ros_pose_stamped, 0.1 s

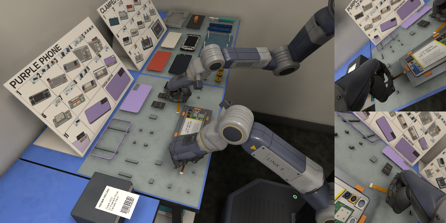R 533 -127 -2, 0 0 -100, 100 5 0, 0, tips 17 40 105, 20 51 107, 7 45 64, -10 42 57, -22 42 52. L 432 149 35, 0 0 -100, -100 -3 0, 0, tips 18 -39 106, 20 -50 108, 7 -45 64, -10 -42 57, -22 -41 52. Base. Camera 346 537 636, 23 -67 -71, -95 -30 -3
right_pose: {position: {x: 0.5327, y: -0.1266, z: -0.0023}, orientation: {x: -0.690, y: -0.723, z: 0.002, w: 0.001}}
right_gripper: {position: 0.0000}
right_thumb: {thumb_x: 0.0175, thumb_y: 0.0397, thumb_z: 0.1052}
right_index: {index_x: 0.0199, index_y: 0.0509, index_z: 0.1074}
right_middle: {middle_x: 0.0066, middle_y: 0.0448, middle_z: 0.0641}
right_ring: {ring_x: -0.0105, ring_y: 0.0424, ring_z: 0.0571}
right_little: {little_x: -0.0219, little_y: 0.0415, little_z: 0.0523}
left_pose: {position: {x: 0.4318, y: 0.1490, z: 0.0353}, orientation: {x: 0.716, y: -0.698, z: -0.001, w: 0.002}}
left_gripper: {position: 0.0000}
left_thumb: {thumb_x: 0.0178, thumb_y: -0.0388, thumb_z: 0.1061}
left_index: {index_x: 0.0197, index_y: -0.0503, index_z: 0.1080}
left_middle: {middle_x: 0.0065, middle_y: -0.0445, middle_z: 0.0643}
left_ring: {ring_x: -0.0099, ring_y: -0.0423, ring_z: 0.0572}
left_little: {little_x: -0.0217, little_y: -0.0412, little_z: 0.0519}
base: {forward: 0.0000, left: 0.0000, turn_left: 0.000}

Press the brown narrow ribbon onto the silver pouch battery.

right_thumb: {thumb_x: 0.0176, thumb_y: 0.0422, thumb_z: 0.1042}
right_index: {index_x: 0.0196, index_y: 0.0481, index_z: 0.1058}
right_middle: {middle_x: 0.0066, middle_y: 0.0449, middle_z: 0.0640}
right_ring: {ring_x: -0.0107, ring_y: 0.0427, ring_z: 0.0570}
right_little: {little_x: -0.0213, little_y: 0.0408, little_z: 0.0522}
left_pose: {position: {x: 0.4329, y: 0.1275, z: 0.0358}, orientation: {x: 0.716, y: -0.698, z: -0.001, w: 0.002}}
left_thumb: {thumb_x: 0.0180, thumb_y: -0.0427, thumb_z: 0.1042}
left_index: {index_x: 0.0195, index_y: -0.0474, index_z: 0.1057}
left_middle: {middle_x: 0.0066, middle_y: -0.0446, middle_z: 0.0643}
left_ring: {ring_x: -0.0100, ring_y: -0.0424, ring_z: 0.0569}
left_little: {little_x: -0.0214, little_y: -0.0412, little_z: 0.0518}
base: {forward: 0.0001, left: 0.0001, turn_left: 0.000}
